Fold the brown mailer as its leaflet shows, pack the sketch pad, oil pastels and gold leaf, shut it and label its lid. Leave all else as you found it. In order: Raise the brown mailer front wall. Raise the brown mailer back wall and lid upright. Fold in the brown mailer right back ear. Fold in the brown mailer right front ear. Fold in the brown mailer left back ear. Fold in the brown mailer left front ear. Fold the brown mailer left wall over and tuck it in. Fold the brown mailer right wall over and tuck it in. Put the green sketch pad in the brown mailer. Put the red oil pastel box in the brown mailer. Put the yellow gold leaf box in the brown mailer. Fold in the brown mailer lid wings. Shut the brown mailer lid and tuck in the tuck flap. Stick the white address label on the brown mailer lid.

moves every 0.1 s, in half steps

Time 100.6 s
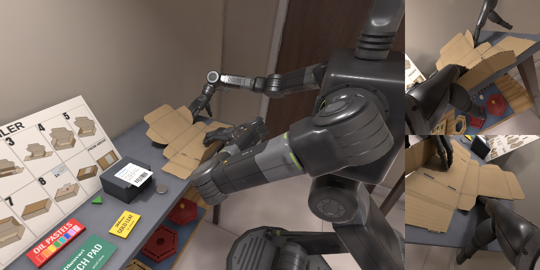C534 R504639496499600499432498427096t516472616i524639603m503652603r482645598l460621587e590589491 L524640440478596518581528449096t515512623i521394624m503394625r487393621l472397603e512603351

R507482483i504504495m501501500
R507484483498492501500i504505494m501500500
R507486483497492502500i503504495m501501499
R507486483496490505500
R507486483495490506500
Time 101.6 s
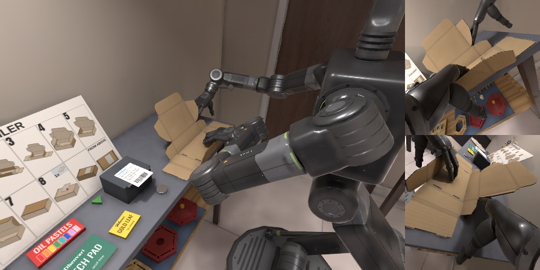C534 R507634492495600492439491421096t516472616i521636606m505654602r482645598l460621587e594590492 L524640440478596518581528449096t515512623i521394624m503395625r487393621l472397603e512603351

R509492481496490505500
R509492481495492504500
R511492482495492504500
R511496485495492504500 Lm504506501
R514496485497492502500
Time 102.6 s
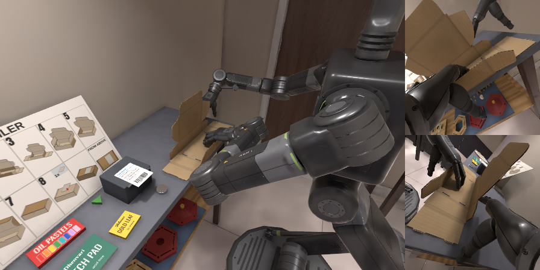C534 R511633487492599487446485418096t516472616i522637604m505654602r482645598l460621587e598592492 L524640440478596518581528449096t515512623i521394624m504394625r487393621l472397603e512603351

hold
hold
Lm503506502
hold
hold
hold
Lm502505501
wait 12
Lm502505502
hold
hold
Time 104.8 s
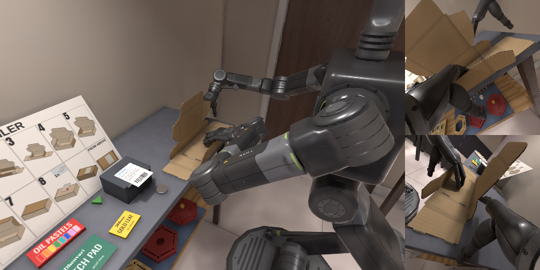C534 R511632487492599487446484418096t516472616i523638604m505654602r482645598l460621587e598592492 L524640440478596518581528449096t515512623i521394624m504393625r487393621l472397603e512603351

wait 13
Lm502505501
hold
hold
hold
hold
hold
hold
hold
hold
hold
Lm503506502
hold
hold
hold
R504500495501496502500
R505500494
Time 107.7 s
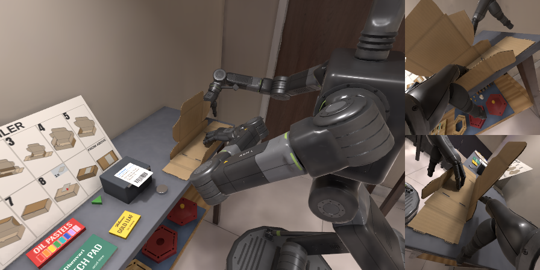C534 R511632487492599487446484417096t516472616i523638603m505654602r482645598l460621587e598592492 L524640440478596518581528449096t515512623i521394624m504394625r487393621l472397603e512603351

R509502491500494500500
R510502490
R510502490502494499500
R513502491502494499500
R513504491503494498500
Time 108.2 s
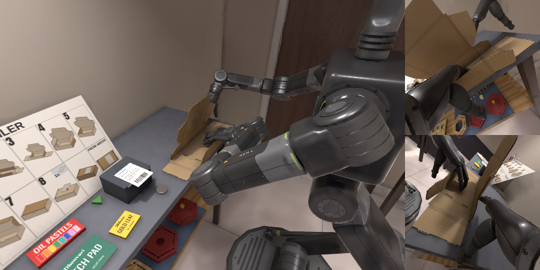C534 R513633485492599487449485416096t516472616i523639603m505654602r482645598l460621587e599592492 L524640440478596518581528449096t515512623i521394624m504394625r487393621l472397603e512603351

R515506489503496498500
R512506489506496498500 Lm502505501
R512506489506496498500
R512506489506496495500
R513506491508496494500
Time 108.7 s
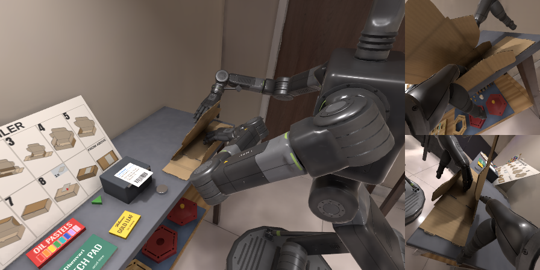C534 R516633484494599490450488414096t516472616i523640601m505654602r482645598l460621587e602593493 L524640440478596518581528449096t515512623i521394624m504393625r487393621l472397603e512603351

R514506492510498493500 Lm502506502
R514506492511498495500
R513508493509498496500
R510508493508498494500
R509510491508498494500
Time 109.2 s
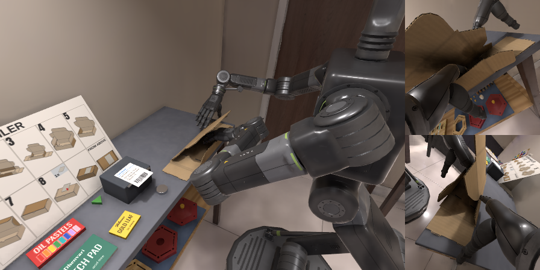C534 R519635483497600495450495414096t516472616i524641600m505654602r482645598l460621587e604592494 L524640440478596518581528449096t515512623i521394624m504393625r487393621l472397603e512603351

R509510491509498496500
R507508493508500497500
hold
R502508496505498496500
Lm502506502
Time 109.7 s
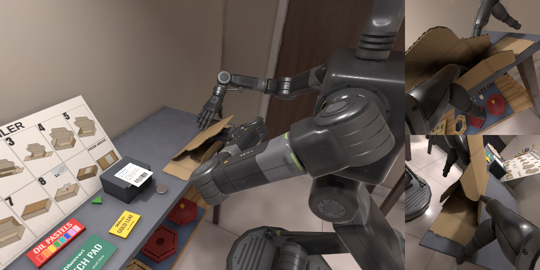C534 R520635482499600498449498414096t516472616i522642599m505654602r482645598l460621587e605592494 L524640440478596518581528449096t515512623i521394624m504393625r487393621l472397603e512603351

hold
hold
hold
hold
hold
hold
hold
hold
Lm502507501
hold
hold
Lm502507502
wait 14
R504508495
hold
R505512494
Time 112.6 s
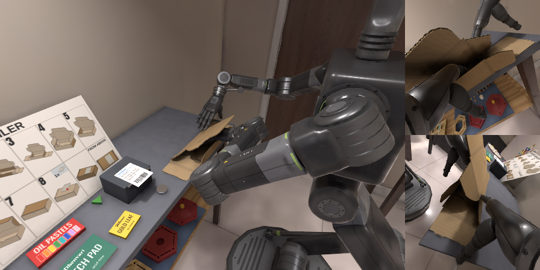C534 R520636482499600499449498414096t516472616i521643598m505654602r482645598l460621587e605593494 L524640440478596518581528449096t515512623i521394624m504394625r487393621l472397603e512603351

R505512494505498496500
R505514494506498495500
R506514495
R506516495
hold
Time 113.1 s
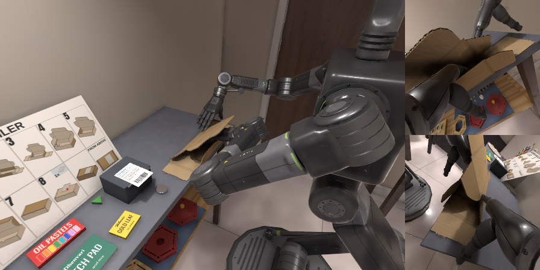C534 R520637482499600499449498414096t516472616i520645595m505654602r482645598l460621587e605593494 L524640440478596518581528449096t515512623i521394624m504393625r487393621l472397603e512603351

R504514495
hold
hold
hold
hold
hold
Lm502508502
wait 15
Lm502508501
hold
